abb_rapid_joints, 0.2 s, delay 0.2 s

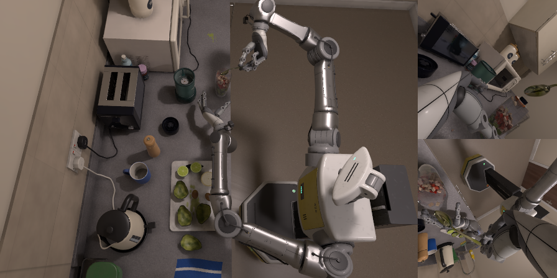R joints -38 97 53 80 -21 102 -15, 407 -498 1242, 65 74 -14, -64 44 -63, 0, tips 17 42 133, 26 55 136, 7 55 135, -11 47 60. L joints 87 0 -68 74 -157 23 -37, 499 -464 1034, -29 -94 -17, -96 29 1, 104, tips 9 10 133, 25 -112 135, 6 -113 135, -11 -113 131. Torso joints 630. Camera 564 184 2219, -3 -35 -94, -100 -2 4
T_ROB_R: MoveAbsJ [-38.0,97.3,53.5,80.3,-20.5,102.4,-15.0], vmax, fine, tool0;
T_ROB_R: g_MoveTo 0.0;
T_ROB_R: Set_thumb [17.2,41.8,133.4];
T_ROB_R: Set_index [25.6,55.3,135.6];
T_ROB_R: Set_middle [7.5,55.1,134.7];
T_ROB_R: Set_ring [-11.2,46.8,60.3];
T_ROB_L: MoveAbsJ [87.4,-0.1,-67.6,74.1,-157.3,23.1,-36.8], vmax, fine, tool0;
T_ROB_L: g_MoveTo 103.7;
T_ROB_L: Set_thumb [8.8,9.9,133.1];
T_ROB_L: Set_index [24.9,-112.5,134.8];
T_ROB_L: Set_middle [6.5,-112.6,135.3];
T_ROB_L: Set_ring [-11.4,-113.2,131.3];
Set_torso [629.7];

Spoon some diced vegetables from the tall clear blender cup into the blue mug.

T_ROB_R: MoveAbsJ [-38.0,97.2,53.5,80.3,-20.6,102.4,-15.0], vmax, fine, tool0;
T_ROB_R: g_MoveTo 0.5;
T_ROB_R: Set_thumb [9.2,60.3,125.9];
T_ROB_R: Set_index [22.9,44.5,131.2];
T_ROB_R: Set_middle [5.8,48.1,131.4];
T_ROB_R: Set_ring [-10.6,46.9,60.1];
T_ROB_L: MoveAbsJ [88.5,-6.2,-67.0,67.0,-158.5,22.1,-37.1], vmax, fine, tool0;
T_ROB_L: Set_middle [6.5,-112.5,135.3];
